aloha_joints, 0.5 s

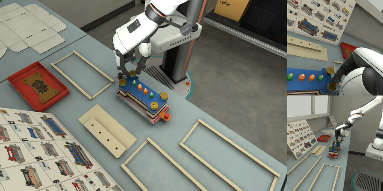R joints -58 5 113 -61 67 76, 434 375 107, 0 0 -100, 97 -23 0, 8, tips 22 47 176, 22 88 178, 10 64 89, -15 61 79, -31 59 72. Torso joints 428. Base. Camera 632 753 561, -32 -48 -82, -85 53 2
[-1.014, 0.092, 1.967, -1.065, 1.168, 1.321, 0.06, 0.022, 0.047, 0.176, 0.022, 0.088, 0.178, 0.010, 0.064, 0.089, -0.015, 0.061, 0.079, -0.031, 0.059, 0.072, 0.428, 0.000, 0.000, 0.000]

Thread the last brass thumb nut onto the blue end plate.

[-1.014, 0.096, 1.972, -1.067, 1.160, 1.332, 0.10, 0.022, 0.043, 0.177, 0.021, 0.092, 0.179, 0.010, 0.064, 0.089, -0.015, 0.061, 0.079, -0.030, 0.059, 0.073, 0.428, 0.000, 0.000, 0.000]
